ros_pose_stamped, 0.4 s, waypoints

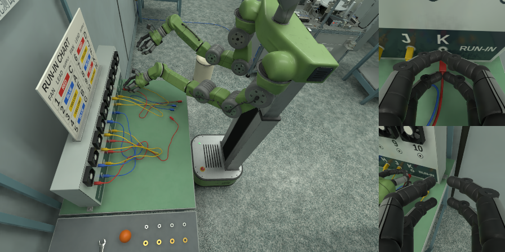R 619 -346 217, 78 28 -56, 34 -94 -1, 15, tips 18 -16 147, 18 15 147, -18 16 146, -18 -16 147. L 704 -162 69, 82 1 -57, 1 -100 0, 0, tips 18 3 145, 18 -6 146, -18 -6 146, -18 9 146. Base. Camera 472 711 941, -13 -55 -82, -99 7 11
right_pose: {position: {x: 0.6188, y: -0.3456, z: 0.2167}, orientation: {x: -0.870, y: -0.149, z: -0.462, w: 0.083}}
right_gripper: {position: 0.0148}
right_thumb: {thumb_x: 0.0184, thumb_y: -0.0157, thumb_z: 0.1465}
right_index: {index_x: 0.0184, index_y: 0.0151, index_z: 0.1466}
right_middle: {middle_x: -0.0184, middle_y: 0.0156, middle_z: 0.1464}
right_ring: {ring_x: -0.0184, ring_y: -0.0159, ring_z: 0.1468}
left_pose: {position: {x: 0.7042, y: -0.1619, z: 0.0690}, orientation: {x: -0.886, y: -0.003, z: -0.463, w: 0.002}}
left_gripper: {position: 0.0000}
left_thumb: {thumb_x: 0.0184, thumb_y: 0.0030, thumb_z: 0.1455}
left_index: {index_x: 0.0184, index_y: -0.0058, index_z: 0.1462}
left_middle: {middle_x: -0.0184, middle_y: -0.0061, middle_z: 0.1459}
left_ring: {ring_x: -0.0184, ring_y: 0.0095, ring_z: 0.1463}
base: {forward: 0.0000, left: 0.0000, turn_left: 0.000}

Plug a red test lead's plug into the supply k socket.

right_pose: {position: {x: 0.6182, y: -0.3462, z: 0.2175}, orientation: {x: -0.870, y: -0.150, z: -0.462, w: 0.083}}
right_gripper: {position: 0.0149}
right_thumb: {thumb_x: 0.0184, thumb_y: -0.0156, thumb_z: 0.1461}
right_index: {index_x: 0.0184, index_y: 0.0154, index_z: 0.1462}
right_middle: {middle_x: -0.0184, middle_y: 0.0154, middle_z: 0.1463}
right_ring: {ring_x: -0.0184, ring_y: -0.0163, ring_z: 0.1460}
left_pose: {position: {x: 0.7195, y: -0.1622, z: 0.0695}, orientation: {x: -0.890, y: -0.004, z: -0.457, w: 0.002}}
left_thumb: {thumb_x: 0.0184, thumb_y: -0.0281, thumb_z: 0.1217}
left_index: {index_x: 0.0184, index_y: 0.0388, index_z: 0.1086}
left_middle: {middle_x: -0.0184, middle_y: 0.0373, middle_z: 0.1093}
left_ring: {ring_x: -0.0184, ring_y: -0.0361, ring_z: 0.1103}
base: {forward: 0.0000, left: 0.0006, turn_left: 0.000}
